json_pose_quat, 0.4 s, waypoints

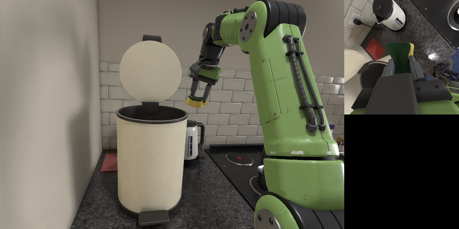R 373 -367 400, 29 -25 -92, -95 -21 -24, 39. Camera 66 270 494, 54 -81 -24, -82 -56 6
{"arm": {"position": [0.373, -0.367, 0.400], "rotation": [0.002, 0.753, -0.628, 0.195], "gripper": 0.039}}

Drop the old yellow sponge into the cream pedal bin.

{"arm": {"position": [0.431, -0.290, 0.426], "rotation": [-0.018, 0.756, -0.626, 0.190], "gripper": 0.038}}
